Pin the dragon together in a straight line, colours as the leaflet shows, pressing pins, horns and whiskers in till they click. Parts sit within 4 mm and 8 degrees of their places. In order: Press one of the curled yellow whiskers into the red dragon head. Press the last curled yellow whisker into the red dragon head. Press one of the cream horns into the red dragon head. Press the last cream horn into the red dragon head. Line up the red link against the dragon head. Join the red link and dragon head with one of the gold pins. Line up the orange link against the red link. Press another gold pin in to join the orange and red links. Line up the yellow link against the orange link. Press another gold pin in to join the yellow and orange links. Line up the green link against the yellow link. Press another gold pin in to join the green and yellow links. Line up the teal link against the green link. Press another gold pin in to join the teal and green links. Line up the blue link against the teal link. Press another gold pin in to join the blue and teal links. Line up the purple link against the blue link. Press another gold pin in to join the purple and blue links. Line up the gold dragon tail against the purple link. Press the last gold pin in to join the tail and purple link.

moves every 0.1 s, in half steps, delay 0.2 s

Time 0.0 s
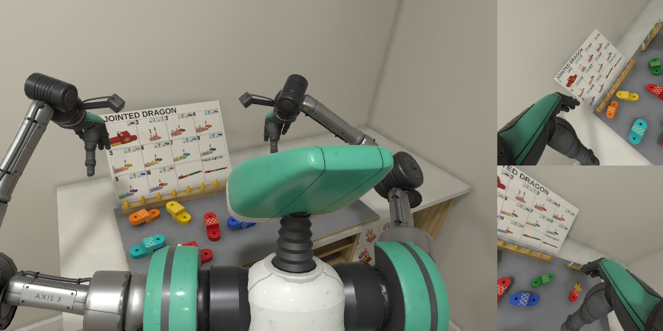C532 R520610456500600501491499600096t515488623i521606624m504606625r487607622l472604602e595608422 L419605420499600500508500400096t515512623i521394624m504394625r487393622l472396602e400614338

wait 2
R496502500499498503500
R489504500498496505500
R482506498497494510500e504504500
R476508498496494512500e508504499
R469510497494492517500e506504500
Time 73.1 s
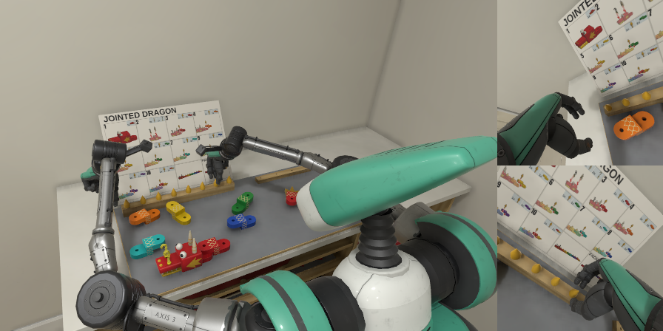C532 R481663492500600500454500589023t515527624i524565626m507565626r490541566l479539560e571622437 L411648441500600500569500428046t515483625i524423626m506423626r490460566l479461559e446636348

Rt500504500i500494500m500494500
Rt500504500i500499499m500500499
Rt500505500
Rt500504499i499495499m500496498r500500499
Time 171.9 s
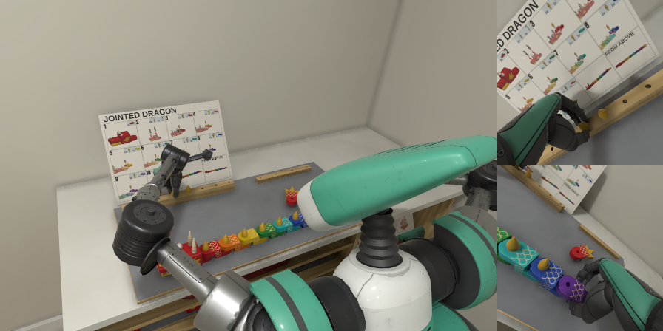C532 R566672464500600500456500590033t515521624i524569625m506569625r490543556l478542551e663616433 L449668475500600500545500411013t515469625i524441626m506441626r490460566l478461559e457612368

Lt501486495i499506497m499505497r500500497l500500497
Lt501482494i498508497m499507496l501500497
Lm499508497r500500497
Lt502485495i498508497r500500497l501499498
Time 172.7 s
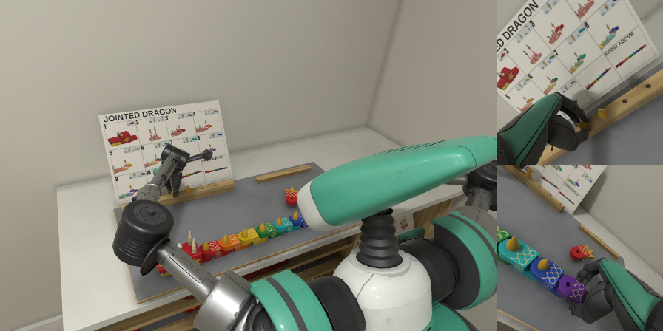C532 R566672464500600500456500590033t515521624i524569625m506569625r490543556l478542551e663616433 L449668475500600500545500411009t515466624i523441625m505442625r490460561l479460555e457612368

Rt500499500i500502500m500502500 L502438499t501485495r500499497l500499498
R502494499t500498500i500502499m500502500 L523432498e508468499
R502486499t500498500i500503500m500503500 L560448495e511466494
R501472502t500492500i500509500m500509500r500498504l501498502 L593474491r499499499l500499499e511468496
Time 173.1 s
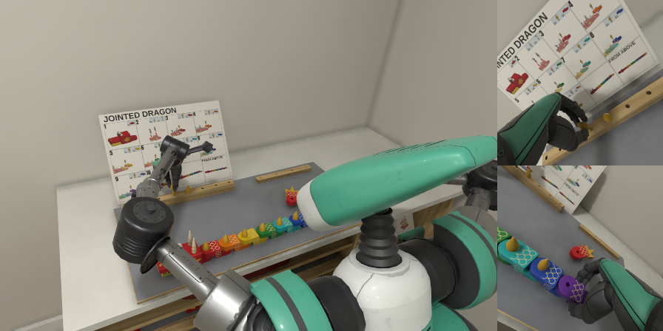C532 R566672464500600500456500590037t515519624i524571626m507571625r490543556l478542551e663616433 L449659475500600500546500411009t515466624i524442625m505442625r491460558l479459553e457610367

R500456504500498500500t500494500i500509500m500509500l500499503 L607490490e513472500
R493450526502486499500r500498507l501498506 L612502491e518474508
R484450561502466499500r500500504l500500504 L614504490r500498499l500500499
R478458591500450500500r500500504 L614504490
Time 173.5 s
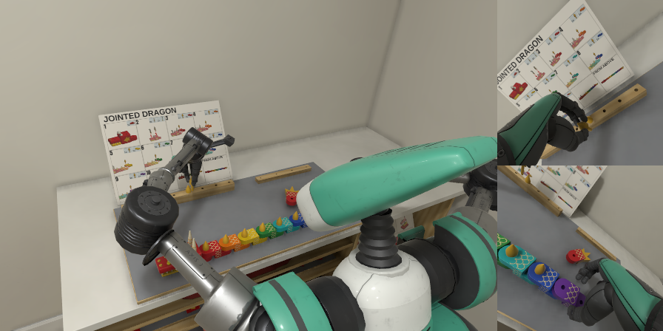C532 R566666464500600500455500589052t514513624i524579626m507580625r490541559l478541553e663616433 L467655473500600500546500411009t515466624i524442625m505442625r490459557l478458552e460603367

R475462605500442500500l500500502e475488518 L614504490
R474466608501440502500r500500502e458482526 L614502492
R472466610503440501500r500500502 L614502490
R475468612503440501500l501500501 L613504488e541480530
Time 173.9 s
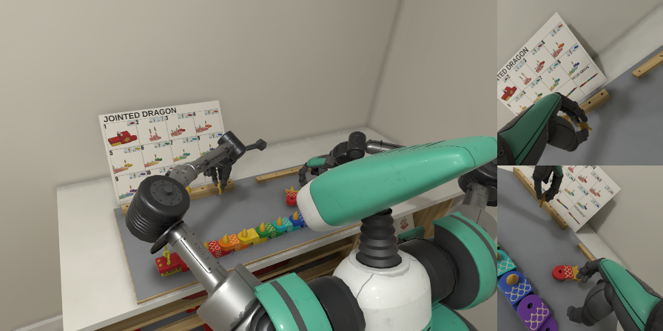C532 R562657482501600499427501568054t514512624i524581625m507581625r490541564l478540557e660613435 L490655471500600500546500411009t515466624i524442625m505442625r490457556l478458551e464599370

R475468612502440499500r500499501 L614502490e546480532
R477472598503446501500r500499501 L614502490499502498500e551482534
R480480578503456501500l500499501 L614504490e554488536
R487486552503470501500 L613504488e561488537
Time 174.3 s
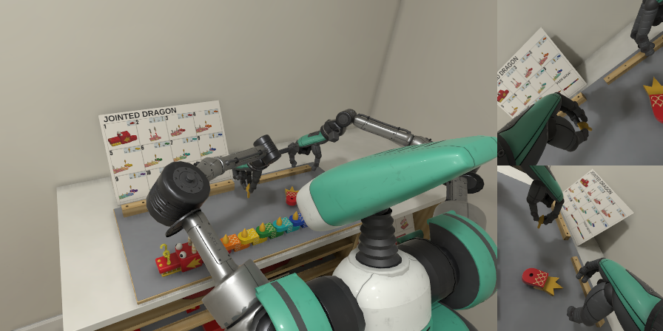C532 R556650504501600499405501532054t514512624i524581625m507581625r490541565l479540559e645611443 L513656468499600500546501411009t515466624i524442625m505442625r490457556l478458551e472595376

R494492525 L615502488
L615502488
L615502488
R500500500500500500500 L603504490
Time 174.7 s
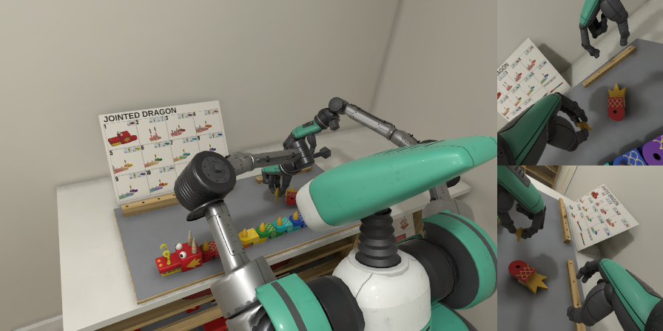C532 R554648513500600500401500514054t514512624i524581625m507581625r490540566l478539559e631612448 L535657466500600500545500411009t515466624i524442625m505442625r490457556l478458551e484593384

L583502493e550512526
R499498498 L554502495e528518519
hold
hold
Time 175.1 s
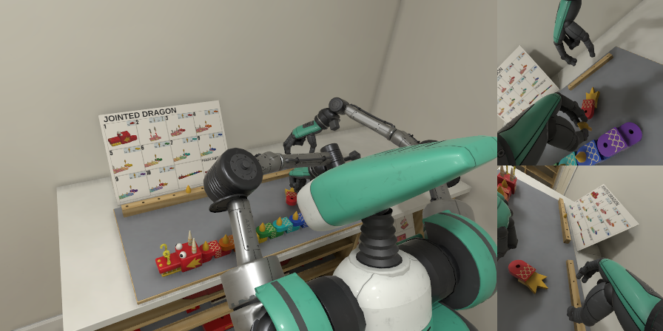C532 R554648513500600500401500514054t514512624i524581625m507581625r490540566l478539559e630612448 L554658464500600500545500411009t515466624i524442625m505442625r490457556l478458551e497594390

hold
hold
L501500497
hold
R500500500
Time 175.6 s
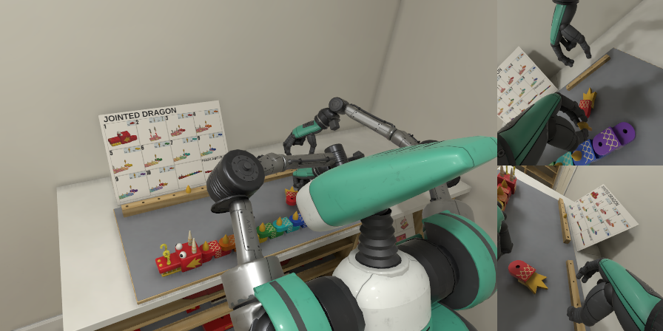C532 R554648512500600500401500514054t514512624i524581625m507581625r490540566l478539559e631612448 L556658464500600500545500411009t515466624i524442625m505442625r490457556l478458551e498596391

hold
hold
L508500486503500501500e492510503
L514502476e489518506
L518506468505500502500e491524510
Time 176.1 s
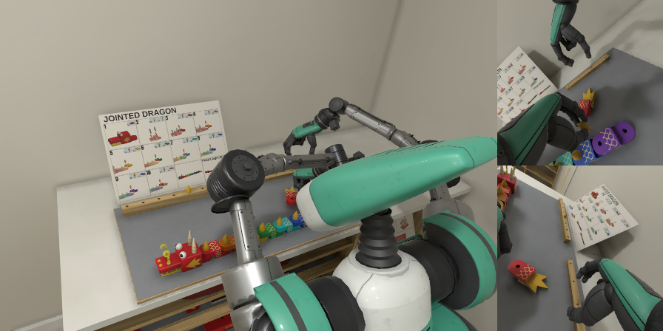C532 R554648513500600500401500514054t514512624i524581625m507581625r490540566l478539559e631612448 L556658464500600500545500411009t515466624i524442625m505442625r490457556l478458551e498596391

L517506470e495520508
L513510478e493524509
L507512489t502486495i497509496m501507496e495522508
L501512497e495522508
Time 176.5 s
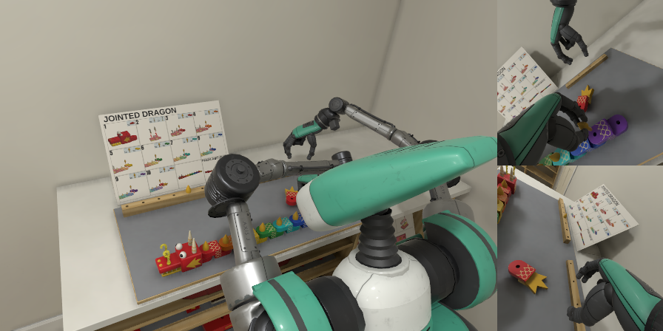C532 R554648513500600500401500514054t514512624i524581625m507581625r490540566l478539559e631612448 L559659458499600503545503411009t515466624i524442625m505442625r490457556l478458551e496599393

L497514499e496522508
L498516501e495526508
L498514501e496524508
L500510500
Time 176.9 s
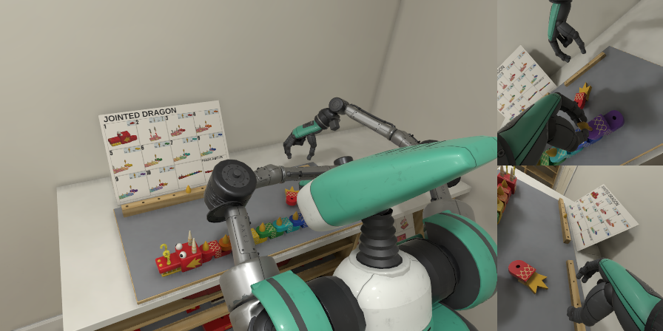C532 R554648512500600500401500514054t514512624i524581625m507581625r490540566l478539559e630612448 L560662457499600503545503411010t515466624i523442625m507442625r490457556l478458551e495604394

L501504497
hold
hold
hold
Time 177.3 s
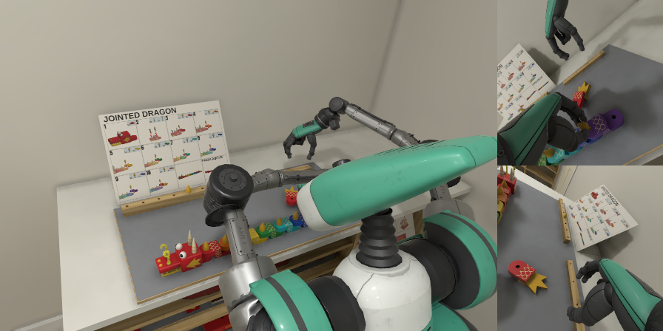C532 R554648512500600500401500514054t514512624i524581625m507581625r490540566l478539559e630612448 L560663457499600503545503411010t515467624i523442625m507442624r490457556l478458551e494607395

L500502500t502482494i499510497m499508497
L500506500t502481493m499508496e498518505
L500516500m499509496e498524507
L500526500i497511496e496530508
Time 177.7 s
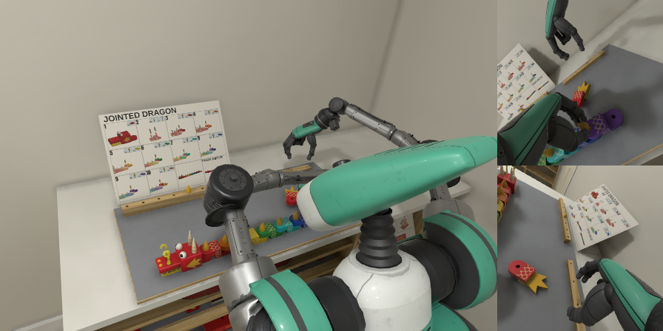C532 R554648512500600500401500514054t514512624i524581625m507581625r490540566l478539559e630612448 L560664457499600503545503411010t515466624i523442625m507442624r490457556l478458551e494607395

L500532500e497540510
L499536498e497544510
L498530501e498534507
Lt502481493i499510496e501516504
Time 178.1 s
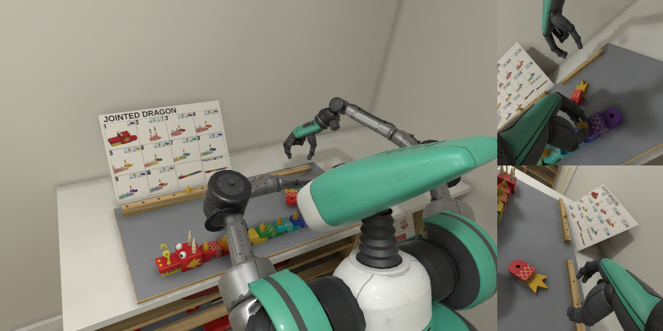C532 R554648512500600500401500514054t514512624i524581625m507581625r490540566l478539559e630612448 L560667457499600504545504411009t516466623i523442625m506442624r490457556l478458551e494613397

hold
hold
hold
L498514501t501491497i499505498m500504498
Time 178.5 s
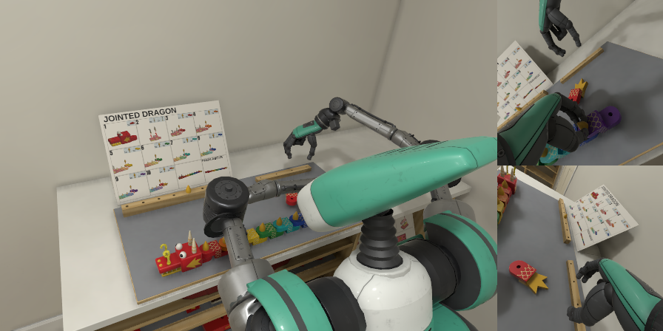C532 R554648512500600500401500514054t514512624i524581625m507581625r490540566l478539559e630612448 L560668457500600504545504411009t516465623i524442625m506442624r490457556l478458551e493616397

L498510501t500501500i499500500m500501500
Li500499500m500499500
L500508500501498502500t500502500i500498500m500498500
Lt500502500i500498500m500497500
L500506500t500504500i500497500m500497500
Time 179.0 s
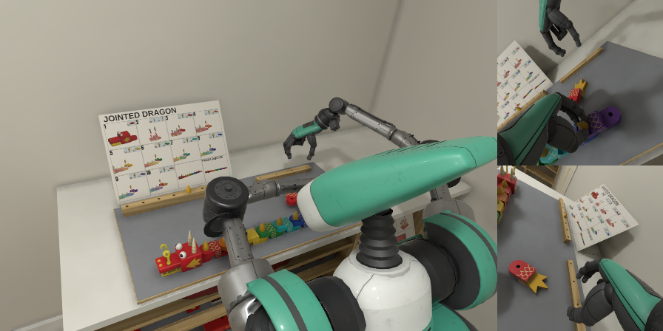C532 R554648512500600500401500514054t514512624i524581625m507581625r490540566l478539559e630612448 L560668458500600503545503411010t516466623i524441625m506441625r490457556l478458551e493616397

L498498501t500510501i500491500m500491500r500502504l500501503
L497490499t500512502i500489501m500492501r500501504
L490472502t499513502r500502507l501502506
L478458504t499503501i499498500l501501504
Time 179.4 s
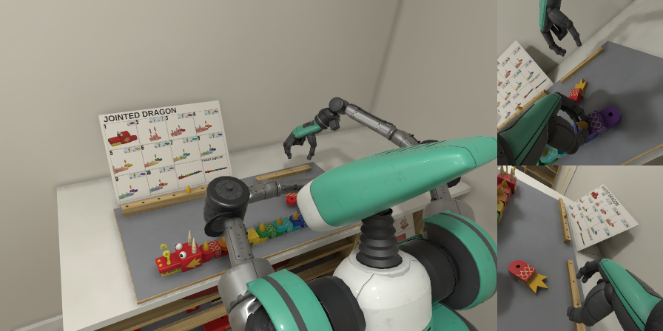C532 R554648512500600500401500514054t514512624i524581625m507581625r490540566l478539559e630612448 L560668457499600504545504411016t516468622i524437625m506437624r490457556l478459551e494616397

L443464513t500499500r500500504l500500503
L409478519498500501500m501500500r500500502l500500502
L387492524t500498500i500501500r500500502e424500462
R499502496 L384498526497500499500e427500459
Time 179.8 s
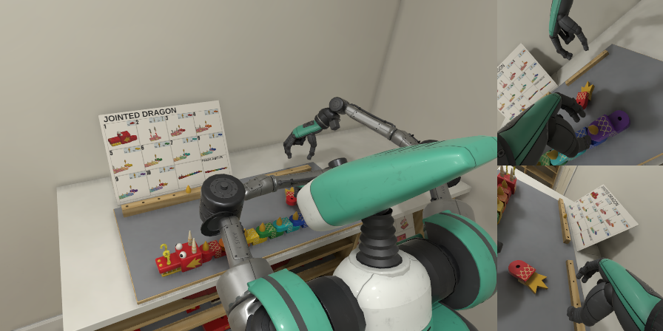C532 R554648512500600500401500514054t514512624i524581625m507581625r490540566l478539559e630612448 L555662459499600504545504411032t515478624i524430625m506431625r490459563l478460557e490614395

R495510481 L386500525r500500502l501500501
R492522460 L387500523r500501501
R485536437 L387498523500500500500
R481548420 L385500523l500501501
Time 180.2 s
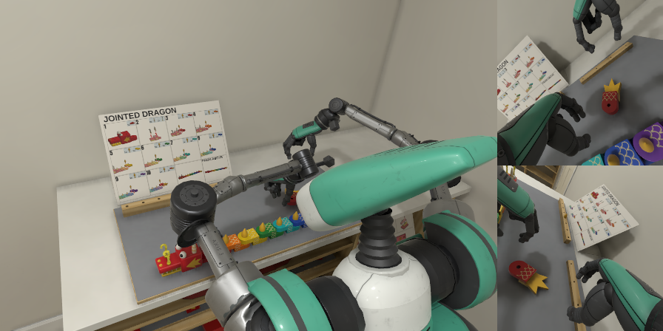C532 R554649511500600500401500514054t514512624i524581625m507581625r490540566l478539559e632612448 L532661464499600502545502411030t515476624i524431625m507431625r490459565l478460558e475615388

R478554410 L386500525e458508462
R478552412 L386500525500500500500e463506463
R481542426499500503500 L386498525e469508467
R487534443 L385500523498500501500e475510473
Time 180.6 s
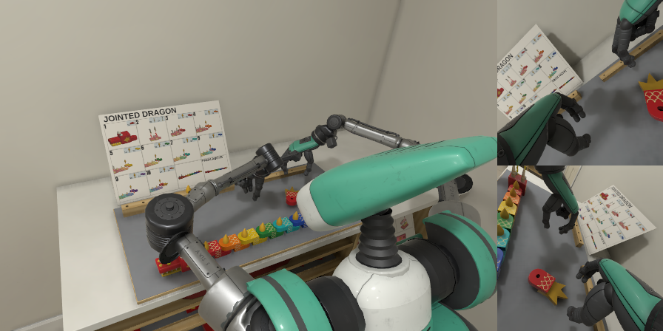C532 R550658497501600500401501515054t514512624i524581625m507581625r490540566l478539559e641615446 L509661469499600502545502411030t515476624i524431625m507431625r490460566l479461559e465617380

R493520469 L385500523e482508481
L387502523
L385502523
L389500524500500500500
